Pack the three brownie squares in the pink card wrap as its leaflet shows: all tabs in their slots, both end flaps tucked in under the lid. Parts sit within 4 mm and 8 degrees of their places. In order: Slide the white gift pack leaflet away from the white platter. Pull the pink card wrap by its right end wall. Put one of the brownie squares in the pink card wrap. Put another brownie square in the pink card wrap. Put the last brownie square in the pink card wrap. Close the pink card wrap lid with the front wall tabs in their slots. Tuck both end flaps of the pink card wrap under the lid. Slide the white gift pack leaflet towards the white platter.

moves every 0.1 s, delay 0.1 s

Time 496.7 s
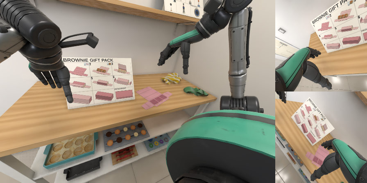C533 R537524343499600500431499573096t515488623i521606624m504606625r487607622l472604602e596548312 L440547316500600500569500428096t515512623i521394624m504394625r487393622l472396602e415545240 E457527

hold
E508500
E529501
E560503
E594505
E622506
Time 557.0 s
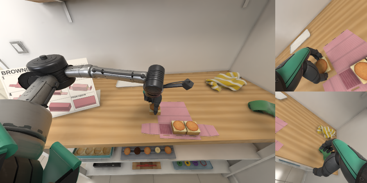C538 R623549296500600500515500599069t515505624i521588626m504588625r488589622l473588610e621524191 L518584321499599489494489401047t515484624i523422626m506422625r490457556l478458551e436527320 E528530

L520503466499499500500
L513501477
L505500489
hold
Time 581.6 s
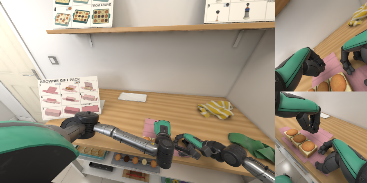C533 R552628313455589499483492598030t516524624i523568625m507570624r490540562l478540556e614573214 L533614328509591540481541411000t514460624i521450625m504450625r488449622l472447609e443579312 E528530

L504497521487500504500
L505495526483499504500
L505495526482499504500
L505495526482499504500e505488508
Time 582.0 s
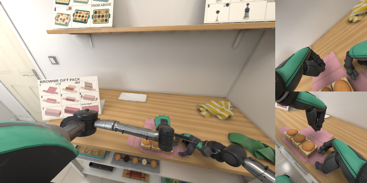C533 R552628313455589499483492598030t516524624i523568625m507570624r490540562l478540556e614573214 L534613335504597522481523405000t514460624i521450625m504450625r488449622l472447609e444576315 E528530

L505496526483499504500e507488508
L505498526483499503500
L505500526483500503500
L505504528483500504500
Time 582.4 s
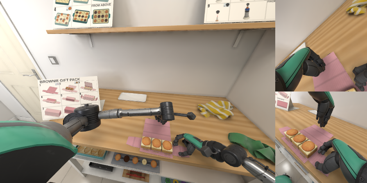C533 R552628313455589499483492598030t516524624i523568625m507570624r490540562l478540556e614573214 L536611344499600497481496402000t514460624i521450625m504450625r488449622l472447609e448572317 E528530

L506508529483500504500
L507511530483500503500
L506513530483500503500
L506514530483499504500
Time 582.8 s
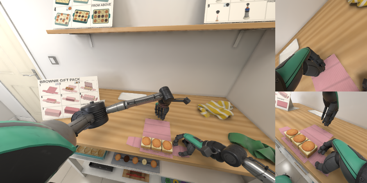C533 R552628313455589499483492598030t516524624i523568625m507570624r490540562l478540556e614573214 L538614355494595471482470406000t514460624i521450625m504450625r488449622l472447609e458569319 E528530

L505516528484499504500
L503519519489500502500
L501522510495500501500
L500522505
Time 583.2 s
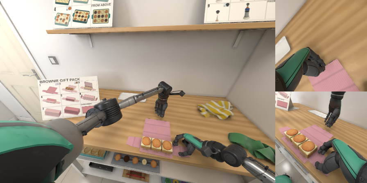C533 R552628313455589499483492598030t516524624i523568625m507570624r490540562l478540556e614573214 L540620363490587452483451414000t514460624i521450625m504450625r488449622l472447609e469566318 E528530

L499520501
L500513500
L500506501
hold
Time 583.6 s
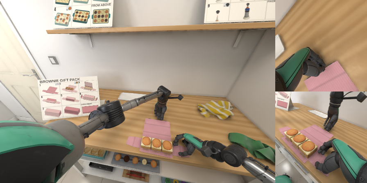C533 R552628313455589499483492598030t516524624i523568625m507570624r490540562l478540556e614573214 L540628364490587452483451415000t514460624i521450625m504450625r488449622l472447609e472568317 E528530

hold
L500503499t501494498i500503499m500501500
L500505498t501493498i500504499
L499504496
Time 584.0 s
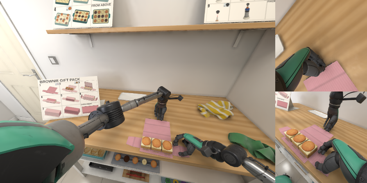C533 R552628313455589499483492598030t516524624i523568625m507570624r490540562l478540556e614573214 L540628364490587452483451414000t514459624i521450625m504450625r488449622l472447609e471568316 E528530

L499503494
L499503495
L499502497i499504499m500503499r500504500l500504500
L499500497t502493498
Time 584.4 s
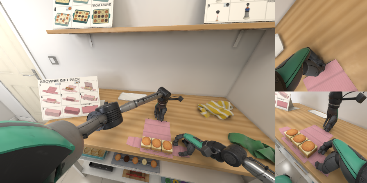C533 R552628313455589499483492598030t516524624i523568625m507570624r490540562l478540556e614573214 L539628362491587452483451414000t514459624i521450625m504449626r488449622l472448609e469570316 E528530

L499497497
L500494497i500505498
L500493497
L500492497498500500500
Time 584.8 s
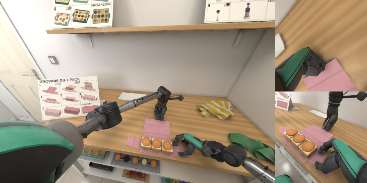C533 R552628312455589499483492598030t516524624i523568625m507570624r490540562l478540556e614573214 L539625361490587452483451414000t514458624i521450625m503448627r488453622l472451609e468569317 E528530

L500491497497500500500e499494503
L500494497
hold
L501501498499500501500
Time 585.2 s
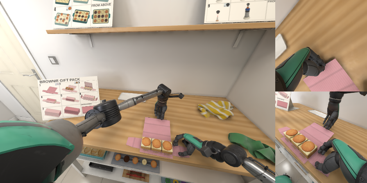C533 R552628313455589499483492598030t516524624i523568625m507570624r490540562l478540556e614574214 L539623361491587451483450415000t514458624i521450625m503448627r488453622l472451609e468568318 E528530

hold
hold
hold
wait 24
L499499498496499501500
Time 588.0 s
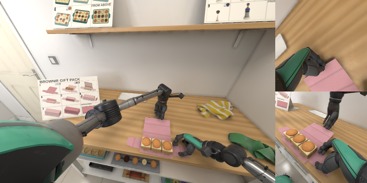C533 R552628313455589499483492598030t516524624i523568625m507570624r490540562l478540556e614574214 L539622361490586451484450415000t514458624i521450625m503448627r488453622l472451609e468567318 E528530

L498496497494499501500
L499494496493499501500
L500493496492499502500
L500492494494500502500
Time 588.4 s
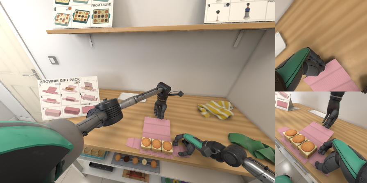C533 R552628313455589499483492598029t517524624i523568625m507569624r490540562l478540556e614574214 L538619360490581443486442420000t514458624i521450625m503448627r488453622l472451609e471565318 E528530

L500492493496500501500
hold
hold
hold
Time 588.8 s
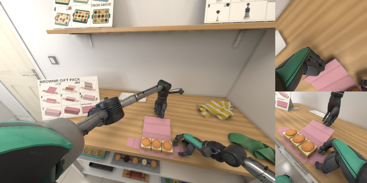C533 R552628313455589499483492598029t517524624i523568625m507569624r490540562l478540556e614574214 L538617359489580441486440422000t514458624i521450625m503448626r488453622l472451609e471564318 E528530

L499495491502500500500
L497487485507499499500
L496485480512499498500
L496486478515499497500
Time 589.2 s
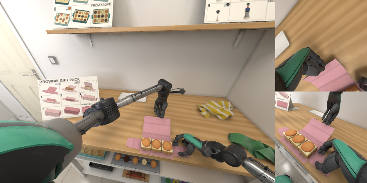C533 R552628313455589499483492598029t517524624i523568625m507569624r490540562l478540556e614574214 L537612355491586450486449415000t514458624i521450625m504449626r488453621l472451609e463567319 E528530

L496487475516500497500
L496489474516500497500
L496493473516500497500
L496497473516500497500e481504499
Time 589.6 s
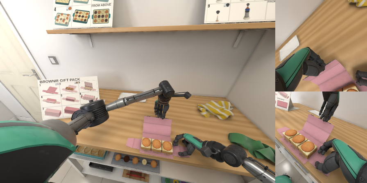C533 R552628313455589499483492598029t517525624i523568625m507570624r490540562l478540556e614574214 L535605346495597474484474405000t514458624i521450625m504450625r488454621l472451609e452569319 E528530

L496500473517500497500e484503498
L496503474517500497500
L496504475517500497500
L496506475517500497500
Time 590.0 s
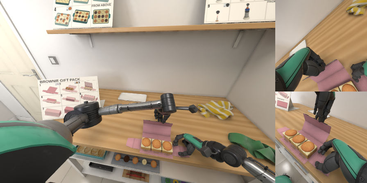C532 R552628313455589500483492598029t517525624i523568625m507570624r490540562l478540556e614574214 L534605338499600497484497401000t514459624i521450625m504450625r488454621l472451609e447570318 E528530

L497508477517500497500
L497510481516500497500
L498514485515500497500
L498516488514500498500
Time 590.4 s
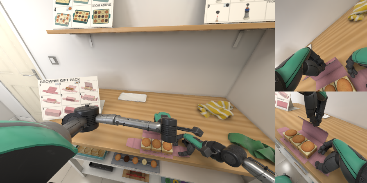C532 R552628313455589500483492598029t517525624i523568625m507570624r490540562l478540556e614574214 L533608329504597525484525405000t514459624i521450625m504451625r488453622l472451609e445575316 E528530

L499518492513500498500
L500517495512500498500e503506497
L500512498508500499500
Li499503499m500501499r500496500l500496500
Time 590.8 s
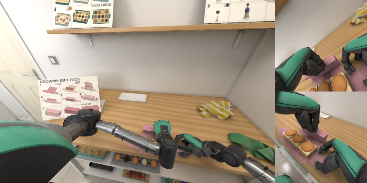C533 R552628313455589500483492598029t517525624i523568625m507570624r490540562l478540556e614574214 L532613326506591541485541410000t514459624i521450625m504451625r488453622l472451609e446577314 E528530

hold
hold
hold
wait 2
L495493505496500500500t502495498i500503498m501501499r500499500l500499500
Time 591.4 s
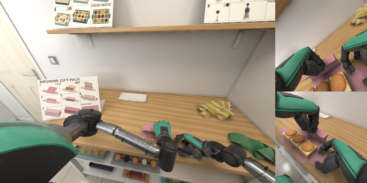C533 R552628313455589500483492598029t517525624i523568625m507570624r490540562l478540556e614574214 L532614326506591541485541410000t514458624i521449626m504450625r488449622l472447609e446577314 E528530

L489485510492500501500t501507501i500492502m500490502r499489502l498490502
L486480516490500502500t501527502i501474502m499475503r499473502l498472502
L486479520488499502500t501534502i501466501m500465501r500464500l499467500
L491483524485499503500t500532499i500468498l503476498
